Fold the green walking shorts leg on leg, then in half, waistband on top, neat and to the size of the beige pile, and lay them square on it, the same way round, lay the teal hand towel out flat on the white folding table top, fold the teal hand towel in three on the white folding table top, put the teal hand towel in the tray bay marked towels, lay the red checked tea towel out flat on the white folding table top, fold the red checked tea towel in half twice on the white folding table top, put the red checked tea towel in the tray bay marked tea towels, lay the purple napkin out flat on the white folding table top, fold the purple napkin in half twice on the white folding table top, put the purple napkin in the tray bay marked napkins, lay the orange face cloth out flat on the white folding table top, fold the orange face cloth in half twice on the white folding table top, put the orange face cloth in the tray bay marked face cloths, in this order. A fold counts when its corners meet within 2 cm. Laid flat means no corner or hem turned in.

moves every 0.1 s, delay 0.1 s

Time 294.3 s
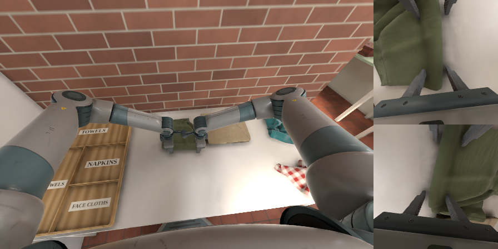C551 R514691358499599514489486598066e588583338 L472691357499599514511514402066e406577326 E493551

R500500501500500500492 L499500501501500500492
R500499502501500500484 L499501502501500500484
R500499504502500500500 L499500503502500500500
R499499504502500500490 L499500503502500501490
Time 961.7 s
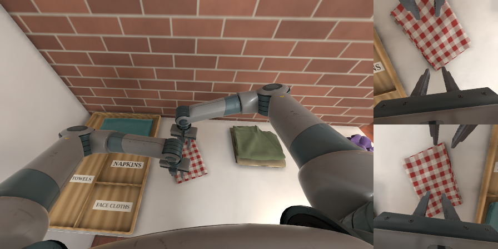C551 R496675347500600501403500523040e574582342 L486679308501600500597499477040e401605312 E493551

R535500468500524502500 L502500498501524502500e510487511
R535501467500524502500 L503502497501524502500
R533502468501524501500 L503502498501524502500
R532503469501524501500 L503502498501524502504
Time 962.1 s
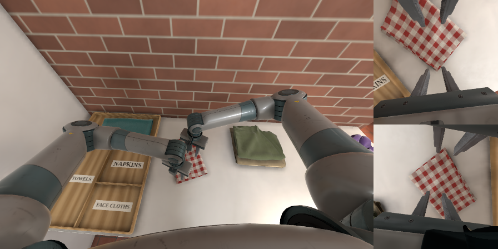C551 R508676336498600502414497551040e591585336 L487679308498600501586502449040e405601317 E493551

R528504470501524501500 L503502498501523501500
R524504471501524501500 L502502498501523501500
R520505473500524501500 L502503498501523501500
R517506475501523501500 L502504497501524502500
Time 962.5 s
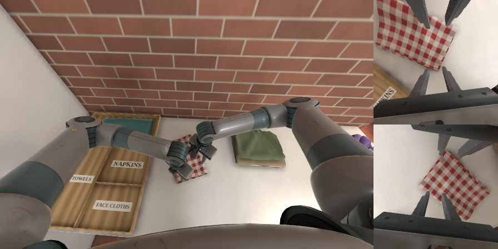C551 R516677328497600503428496569040e598588332 L488680308497600503573504432044e407599318 E493551

R514510477501523501500 L503507498501524502500
R512515479502523501500 L503511499502524501503e510493506
R510522482502524501500 L503516500502524501500
R509528485502523501500 L503519500502523501495
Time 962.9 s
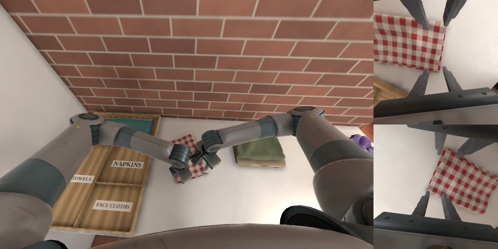C551 R520681322497600505447494585040e604594327 L489683308497600505553506415047e410597320 E493551

R506527488502520501500 L503519499502520501500
R504522491501516501500 L502516499502516500500
R501514494501511501500 L500510499501511500500
hold
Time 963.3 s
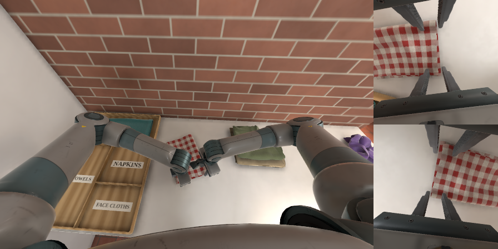C551 R522689318497600507466492594040e606602322 L489689308497600508533508406042e413597321 E493551

hold
L500500499
hold
hold
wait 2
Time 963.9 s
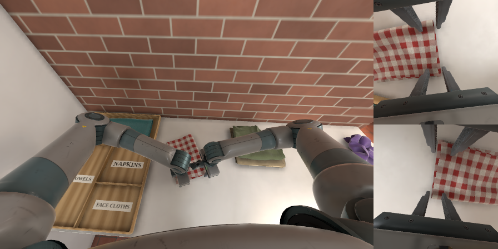C551 R522690318497600508470491595040e606604320 L490690308497600508530508405042e413597321 E493551

hold
hold
R498499499 L498500499
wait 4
R500503499 L500502498
R500506499 L500506498
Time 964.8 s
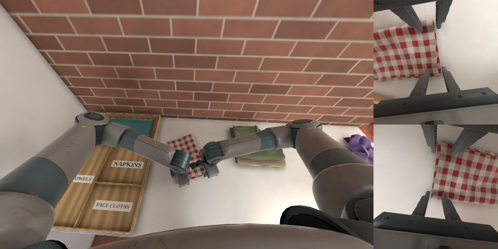C551 R522690318497600508470491595040e606604320 L489690308497600508530508405042e413597321 E493551

R500511499 L500511498
R500514499 L500515499
R500514499 L500515499
R500511499 L500512499
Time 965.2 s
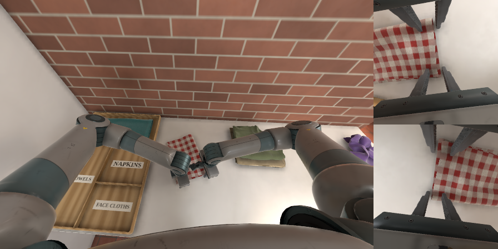C551 R522693318497600508470492595040e606606320 L489693307497600508530508405042e413599320 E493551

R500507499 L500508499
L500504499
hold
hold
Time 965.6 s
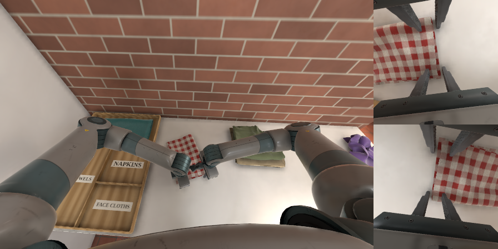C551 R522695319497600509470490595040e606607320 L490695308497600508530509405042e413601320 E493551

R499505499499500499495 L499503500500500500494
R499505500499500499489 L499503500500500500488
R499505501 L499503501
R500505499498499500493 L498503501500500500493
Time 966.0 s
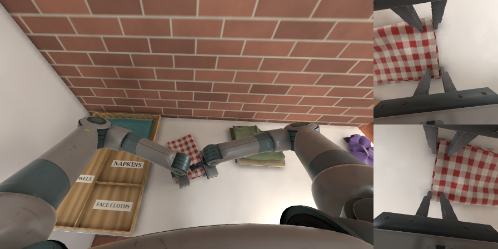C551 R522695319497599510470490595030e605607320 L490695308497600508530509405031e413601320 E493551

R500505499
R500506499498500500492 L498504501500500499493
R500506500e497499503
R500507501499500499490 L498503502500500500492
